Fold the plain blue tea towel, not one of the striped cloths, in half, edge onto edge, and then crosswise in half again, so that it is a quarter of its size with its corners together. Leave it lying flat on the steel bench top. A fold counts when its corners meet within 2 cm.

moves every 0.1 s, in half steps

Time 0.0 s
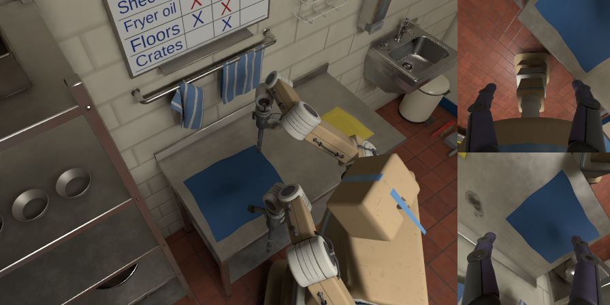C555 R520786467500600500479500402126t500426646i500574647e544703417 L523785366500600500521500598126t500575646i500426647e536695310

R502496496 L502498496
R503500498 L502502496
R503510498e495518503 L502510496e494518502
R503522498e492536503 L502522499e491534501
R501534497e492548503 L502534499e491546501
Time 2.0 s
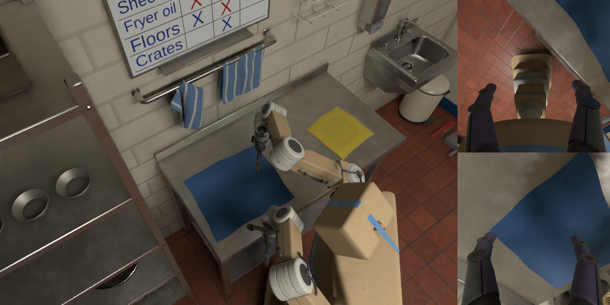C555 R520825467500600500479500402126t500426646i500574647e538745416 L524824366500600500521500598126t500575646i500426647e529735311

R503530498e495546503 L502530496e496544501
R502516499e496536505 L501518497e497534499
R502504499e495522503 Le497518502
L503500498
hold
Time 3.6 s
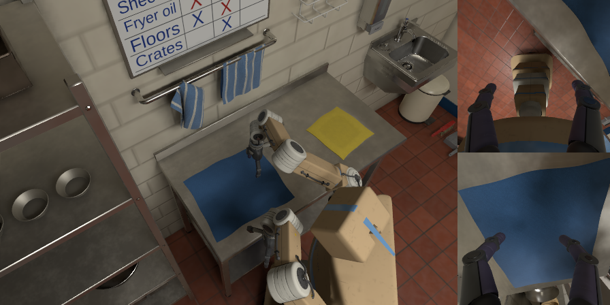C555 R512832459494600493531495405097t500441646i500554648e540748416 L524828366500600500521500598126t500575646i500426647e528742311

R483506478496464505500t500501500i500504499e504496514
R484506479496464505500i500503499e501500512
R484504479497464507500e499502513
R481504479497462507500t500499500e500500514
R483504478496464505500
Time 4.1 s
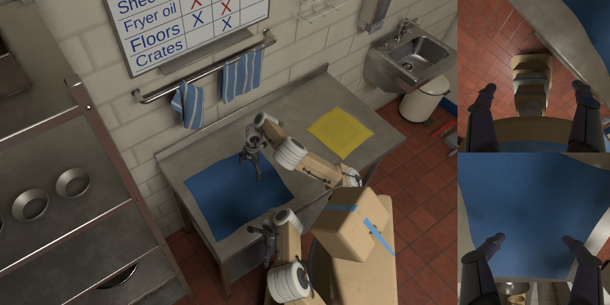C555 R507834454493599487561494421099t500442646i500557647e541747418 L523828366500600500521500598126t500575646i500426647e528742311

R483506478494462506500
R484506479496464508500
R482506481497464507500
R484506479496464505500
R483506478496462505500
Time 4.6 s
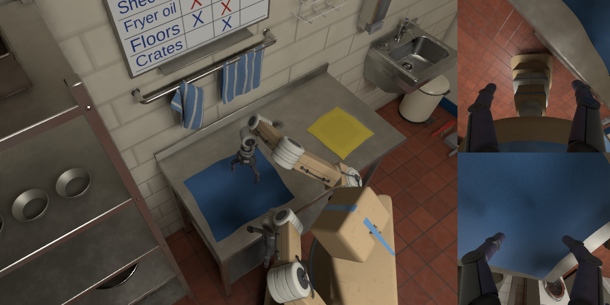C555 R502836449493598481584495446100t500442646i500558646e539750421 L524828366500600500521500598126t500575646i500426647e528742311

R483506478497464507500e495510518
R481506479497464507500e499506520
R484504479496464508500
R484504479496464505500
R484504479496466505500
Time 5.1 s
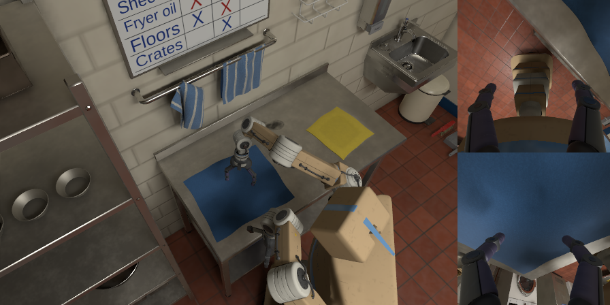C555 R497838444496597476598499478100t500442646i500558646e538753424 L524828366500600500521500598126t500575646i500426647e528742310

R491502487498478504500
hold
hold
hold
hold
R502496496
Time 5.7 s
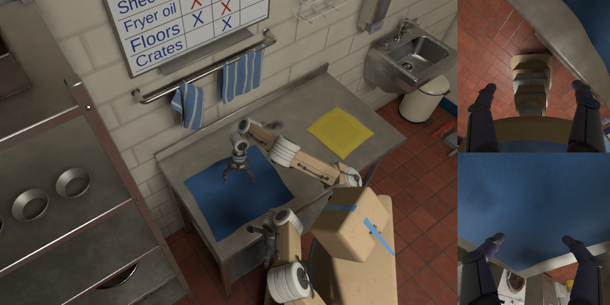C555 R495839442497597474599500487100t500442646i500558646e537754425 L524828366500600500521500598126t500575646i500426647e528742310

R504494495
hold
R502496496
hold
hold
R499522496
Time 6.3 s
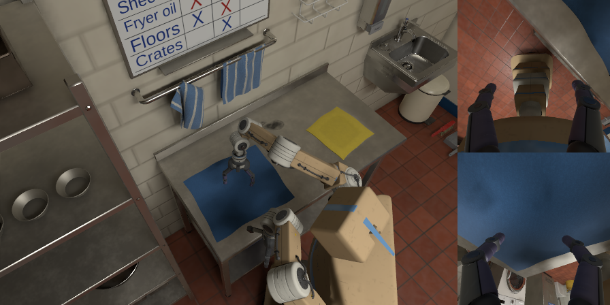C555 R495839442497597474599500487100t500442646i500558646e537754424 L523828366500600500521500598126t500575646i500426647e528742311

R497544495
R497548495500498500500
R497540495
R499532496
R501524497
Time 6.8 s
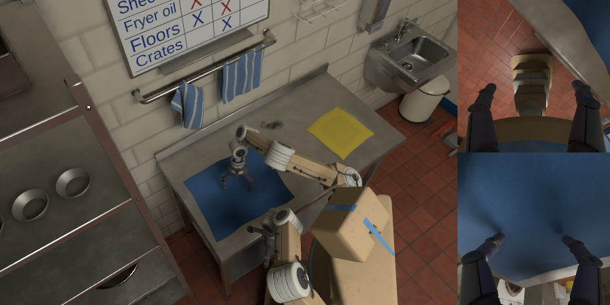C555 R494850441497597474599500488100t500442646i500558646e533760424 L523828366500600500521500598126t500575646i500426647e528742311

R502512499
R503506498
hold
Ri500500501
R502506499500502500500
R503504505500514500500
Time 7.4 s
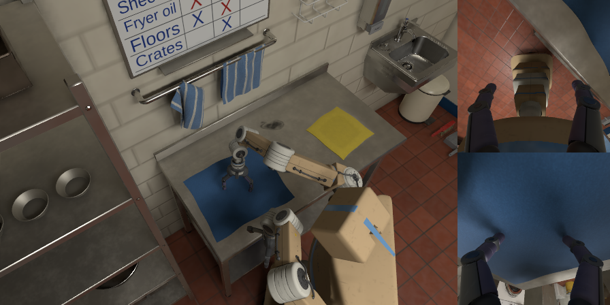C555 R494851441497597474599500488101t500441646i500558646e533761425 L524828366500600500521500598126t500575646i500426647e528742311

R507504510500526500500
R508504512500532500500
R509504513500534500500
R507504514500536500500
R507504514500536500500i500499501
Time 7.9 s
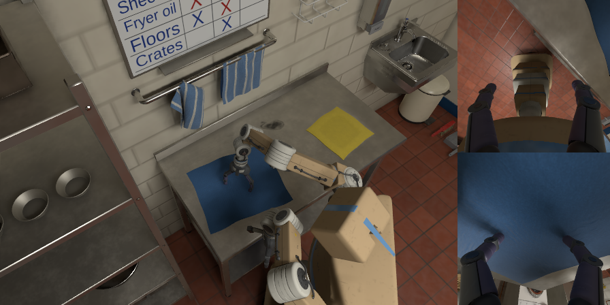C555 R495851445490596475593500463102t500440646i500559646e534759425 L524828366500600500521500598126t500575646i500426647e528742311

R507504514500536500500
R507504514500536500500t500502499e497502492
R507504514502538499500i500497501
R507504514502536499500t500502500i500497501
R507504514503536501500t500504501i500491501
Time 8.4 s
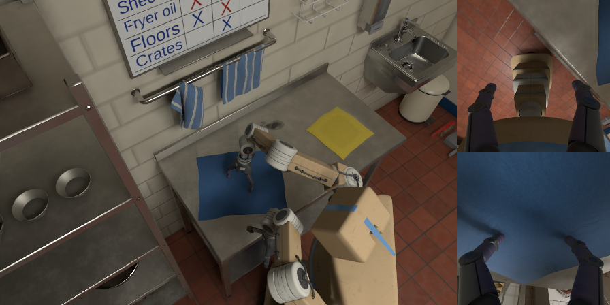C555 R496851450483597480577500436104t500442645i500562646e535757423 L524828366500600500521500598126t500575646i500426647e528742311

R506502516501538502500t500508502i500485502
R506504516500536500500t500511502i500479502
R504504514500534500500i500482502
R506500508502524499500t500502500i500492501
R504492502t500495499i500503499
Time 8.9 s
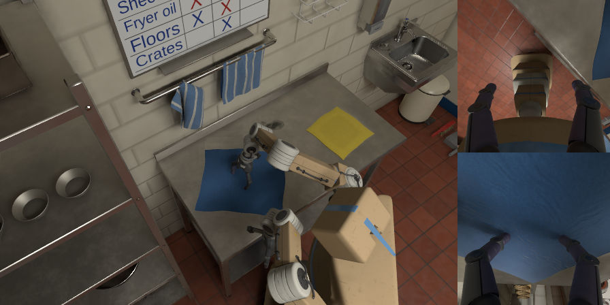C555 R497850453478596485555500417083t500451647i500551647e535755422 L524828366500600500521500598126t500575646i500426647e528742311

R503476501t500495499i500503499
R502460499t500492499i500507499
R502468496
R502486496t500496500i500504500
hold
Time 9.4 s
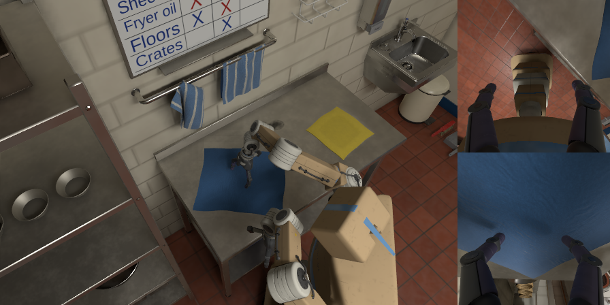C555 R497845454478597486554500416099t500442646i500557647e537752421 L524828366500600500521500598126t500575646i500426647e528742311

hold
hold
R503496498 L503498498500498500500
L504498502502494499500
L504500507505486497500
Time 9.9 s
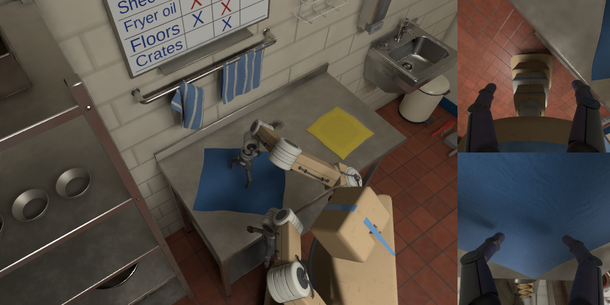C555 R497845454478597486554500416100t500441646i500558647e537752421 L524828366501600500519500598126t500575646i500426647e528742311

L503502512507478496500
L505502518508470494500
L508502523512462492500e484514498
L509502528512454489500e481516496
L508502531512448485500e477522498
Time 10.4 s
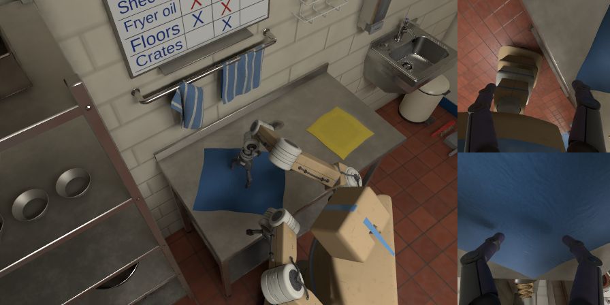C555 R497845454478597486554500416100t500441646i500558647e537752421 L525829373506599509488492599126t500575646i500426647e524745310

L509502535514442481500e472528497
L508502541513434477500e471530496
L507500543513426472500e469534497
L505498544511422469500e468538495
L502496547510418465500e468540495
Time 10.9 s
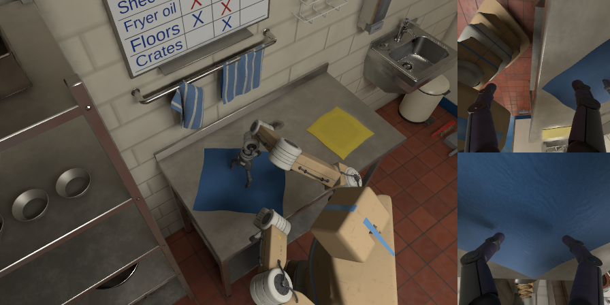C555 R497845454478597486554500416100t500441646i500558647e537753421 L527830385517595526431492572126t500575646i500426647e517753309

L500496548508414458500e467542493
L498494547507410452500e467546493
L492492546505406446500e467550491
L488492547503406440500e469552489
L484492544500408435500e473554492
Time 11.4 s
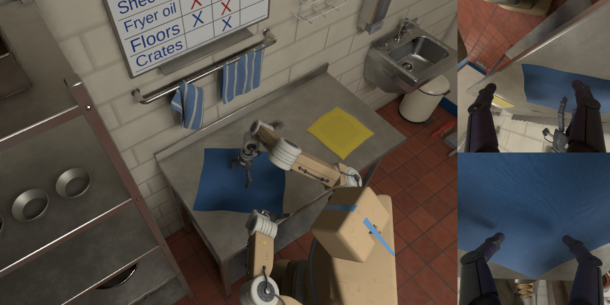C555 R497845454478597486554500416100t500441646i500558647e537752421 L525828398526583549405531499126t500575646i500426647e509765308

L479492540497406430500e475554491
L474492537496408428500e476556489
L469494533496410426500e478558488
L466498528495414424500e480560487
L462500525494418422500e483554489
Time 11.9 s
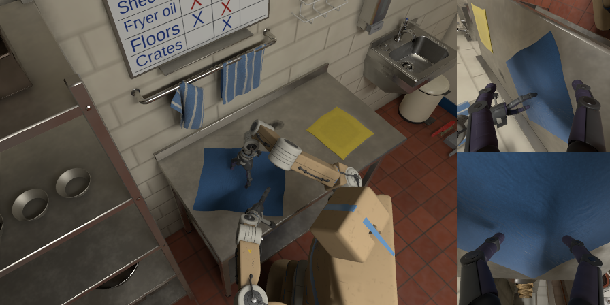C555 R497845454478597486554500416100t500441646i500558647e537752421 L518827409528567569473574438126t500575646i500426647e503779305

L461504521494424422500e489550491
L458508516496426421500e490552485
L457508512496432426500e493550486
L459510508496438428500e494546492
L463512505497444435500e496540493
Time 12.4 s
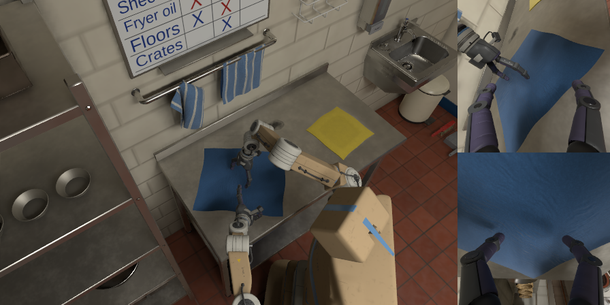C555 R497845454478597486554500416100t500441646i500558647e537752421 L506829415521554581564556446126t500575646i500426647e500792302

L463514503498448439500e497538492
L466514499498454443500e498536494
L472514497498462451500e501532494
L476512497498468458500e502528496
L481510496500474467500e501520497
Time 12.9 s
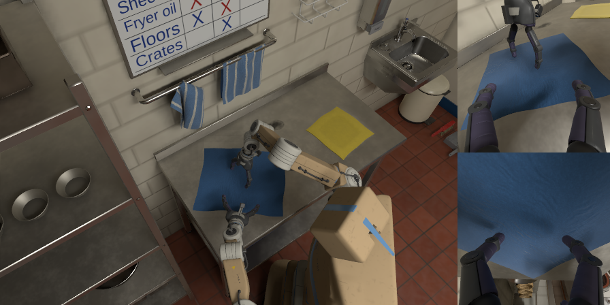C555 R497845454478597486554500416100t500441646i500558647e537752421 L497833415513548587597513478126t500575646i500426647e500800300

L485508496501480476500
L491504497499486484500
L498500497500494493500
L501498497501498497500
hold
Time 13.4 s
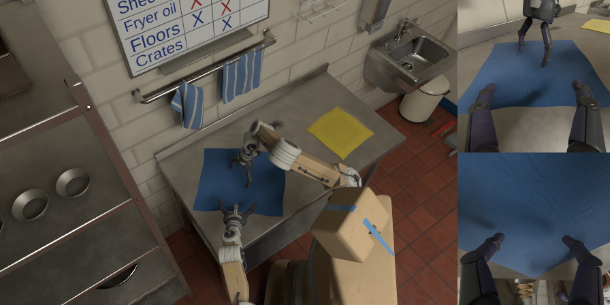C555 R497845454478597486554500416100t500441646i500558647e537752421 L494835415510547588599500489126t500575646i500426647e500803299

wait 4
L505494497
L506494494
hold
hold
hold
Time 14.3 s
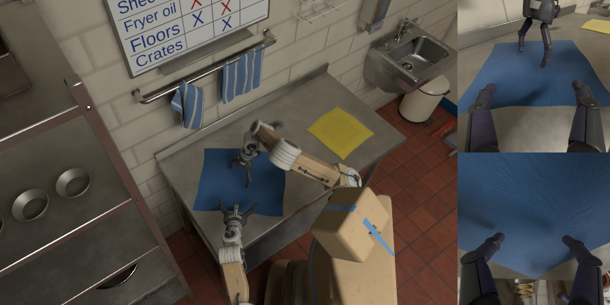C555 R497845454478597486554500416100t500441646i500558647e537752421 L494835415510547588599500489126t500575646i500426647e500803299

R503494512502490499500t500510500i500493500 L503500498t500493500i500507500
R506492527505480497500t500515500i500488500 L503502498t500488500i500512500
R508494533507476496500i500488500 L502502499t500489500i500511500e504512507
R507492532507476496500t500506500i500488500 L502502499t500491500i500511500e506516508
R507492532505476497500i500488500 L502502496t500493500i500511500e503514505
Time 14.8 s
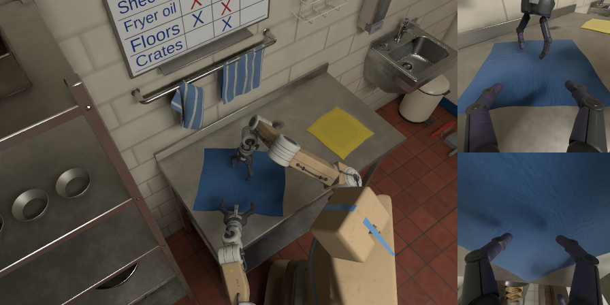C555 R498844460483598487567501426073t500456646i500545647e537754426 L494836415510547588599500489105t500561646i500439647e501805299

R507492532506476498500t500502500i500495500 L502504496t500495500i500511500e503512505
R507492532508478497500t500505500i500495500 L501504497t500495500i500511500e504512507
R508490533507478496500t500503500i500498500 L501502497t500494500i500511500e504510507
R508492533507476496500t500505499i500486498 L503502498t500493500i500511500
R508492533508476497500t500504500i500498500 L503502498t500492500i500511500
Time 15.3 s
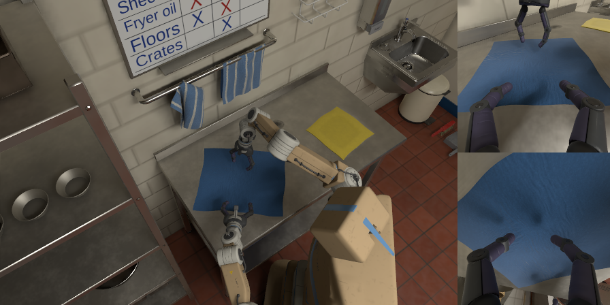C555 R499843470489599489582502442059t500460646i500535646e538757434 L494837415510547588599500489078t500551646i500456647e501808300

R507492532508476497500t500509499i500489498 L503502498t500492500i500505500
R507492532507476496500t500502501i500505501 L502504496t500492500i500504500
R508492531507478496500t500499500 L502504496t500492500
R507492532506478498500 L501502497t500497500i500501500
R507492532506476498500t500499500 L503502498t500496499i500512498
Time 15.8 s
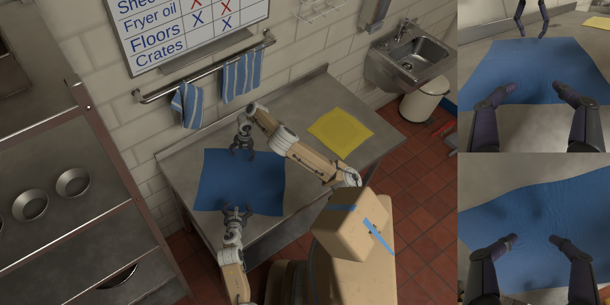C555 R501842479494600493592503461055t500464646i500535647e539760441 L494839415510547588599500489060t500540646i500463647e502809300

R508492531507476496500 L503502498t500497500i500501500
R508492531507476496500 L503502498t500492499i500509499
R507492532508476497500 L501504497t500499500i500495500
R508494531508478497500 L502504496i500496500
R508494526505480497500e514508529 L503502498
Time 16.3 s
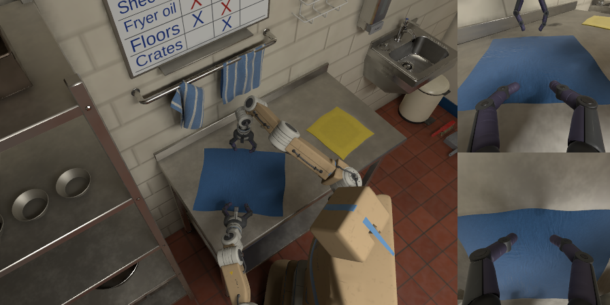C555 R502841489499600498598501483056t500464646i500536647e541763448 L494841415510547588599500489053t500536646i500467646e502810300

R506494516503486498500 Lt500501500
R505494504
hold
hold
hold
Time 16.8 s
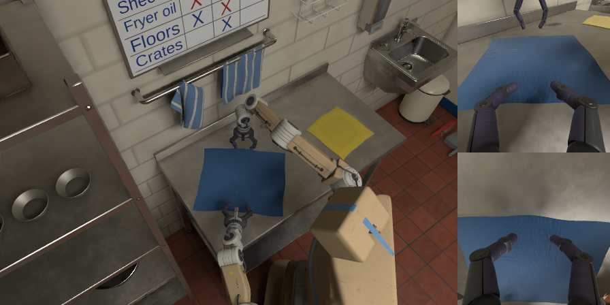C555 R503840491500600500599500489056t500464646i500536647e542763451 L494841415510547588599500489056t500537646i500465646e502810300

hold
R504498495
hold
L502498496
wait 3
R506516501 L501516502
R509536506 L502534506501500502500
R508540509501500502500 L503540508
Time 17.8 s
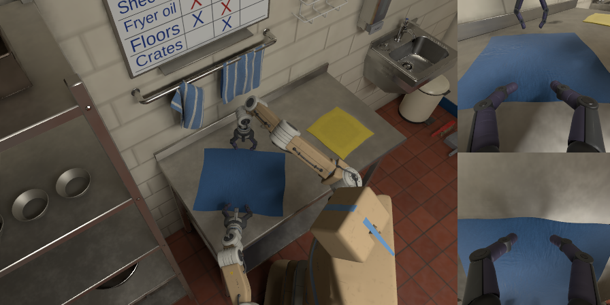C555 R503844492500600499599500489056t500464646i500536647e541765451 L494845416510547588599500489056t500537646i500465646e503813301

R506532506 L502532503
R504524499 L502526499
R503518498 L503518498
R503510498 L503510498
hold
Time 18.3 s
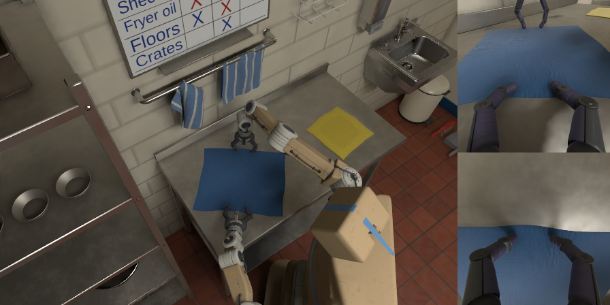C555 R504851493500600500599500489056t500464646i500536646e540769451 L495852417510547588599501489055t500537646i500465646e504816302

hold
Rt500505500i500495500 Lt500495500i500505500
hold
Rt500505500 Lt500495500
Rt500505500i500496501 Lt500495500i500505500
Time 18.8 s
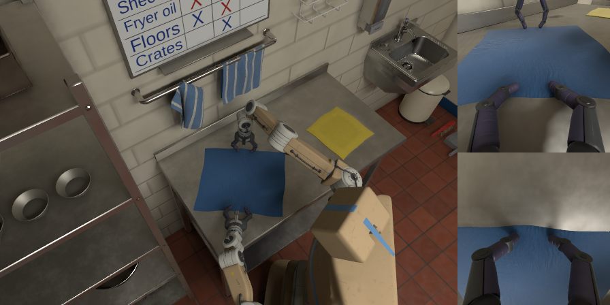C555 R504851494500600500599500489049t500467646i500532646e540769451 L495852417510547588599500489048t500533646i500468646e505816302

Rt500505500i500496501 Lt500495500i500505500
Rt500505500i500496501 Lt500495500i500505500
R502502496t500505500i500495500 Lt500495500i500505500
Rt500505500i500495500 Lt500495500i500505500
Rt500505500i500495500 Lt500495500i500505500
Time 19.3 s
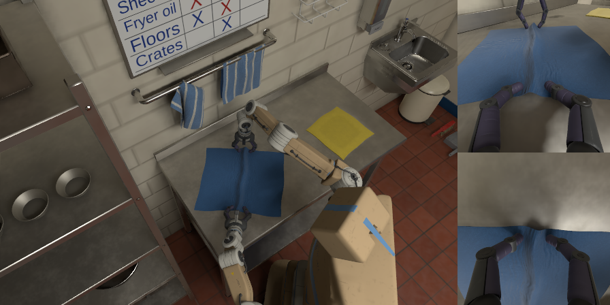C555 R504851493500600500599500489037t500475646i500528646e540769451 L495852417510547588599500489034t500526646i500475646e505816302

Rt500505500 Lt500495500i500505500
Rt500505500i500496500 Lt500495500i500505500
Rt500505500i500496500 Lt500495500i500505500
Rt500504500 Lt500495500i500505500
Rt500504500i500502500 Lt500495500i500505500
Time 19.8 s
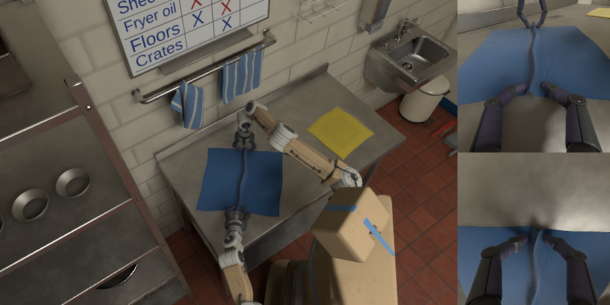C555 R504851494499600500599501489024t500482646i500523646e540769451 L495852417510547588599500489020t500519646i500482647e505816302

Rt500504501i500503501 Lt500495500i500505500
Rt500504501 Lt500495500i500505500
Rt500504500 Lt500495500i500505500
Rt500505500 Lt500495500i500505500
Rt500505500 Lt500495500i500505500
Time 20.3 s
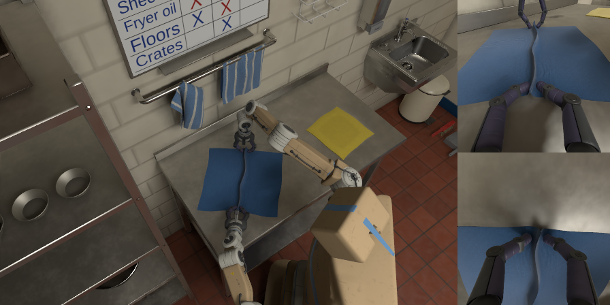C555 R503851494499600500599501489018t500489646i500524646e539769451 L495852417510547588599500489006t500511646i500488647e505816302

Lt500495500i500505500
Rt500504501 Lt500495500i500506500
Rt500504501 Lt500494499i500506499
Rt500504500 Lt500498499i500508499
Rt500501500i500500501 Lt500492496i500512495
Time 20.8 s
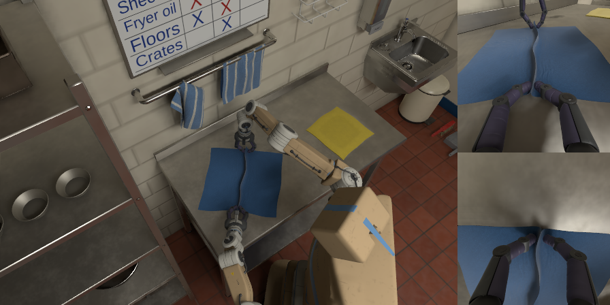C555 R503851493499600500599501489011t500497646i500524646e540769451 L495852417510546588599500489001t500509647i500491648e504816302

Rt500509495i500484495 Lt500481490i500527485
Rt500518489i500470488 Lt500471483i500538473
Rt500523484i500463480 Lt500470482i500540471
Ri500466482
hold
Rt500521486
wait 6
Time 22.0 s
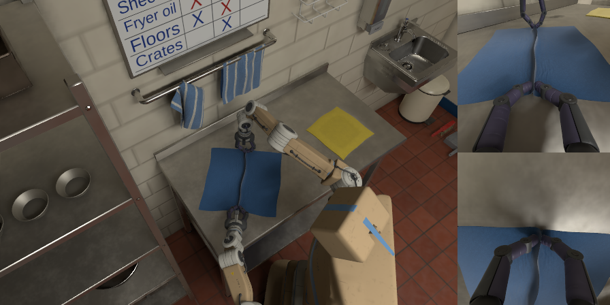C555 R504851494500600500599500489000t500501643i500517644e539769451 L495852417510547588599501489000t500508647i500492648e504816302

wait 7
R502492496 L502494496
R502488496 L502490496
R504482495 L502482496
R505476497 L502476496
R505466497 L502468496
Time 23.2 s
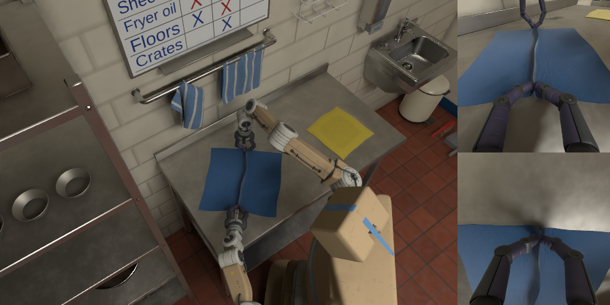C555 R504848494500600500599500489000t500501643i500516644e540767451 L495849417510547588599500489000t500508647i500492648e504815302

R504462495 L502462499e493472504
R504472495 L503470498
L502486496
hold
L501498497
